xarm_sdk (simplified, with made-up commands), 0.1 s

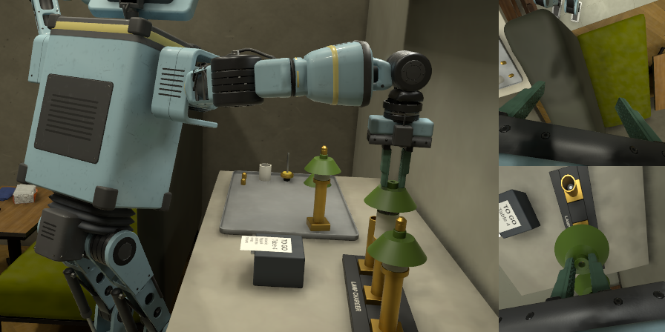R -25 -779 1096, -1 0 -100, 44 -90 -1, 21. L 353 249 1213, 0 0 -100, 0 100 0, 110. Base. Camera -955 -1035 1382, 81 51 -28, 54 -84 4
right.set_servo_cartesian([-25.1, -779.2, 1096.0, -179.7, 0.3, 26.1])
right.set_gripper_position(163)
left.set_servo_cartesian([353.4, 248.8, 1212.8, 180.0, 0.0, 180.0])
left.set_gripper_position(850)
base.move(0.0, 0.0, 0.0)

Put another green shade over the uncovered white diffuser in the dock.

right.set_servo_cartesian([-25.2, -779.1, 1085.7, -180.2, 0.0, 26.1])
right.set_gripper_position(119)
left.set_servo_cartesian([353.5, 249.0, 1212.5, 180.0, 0.0, 180.0])
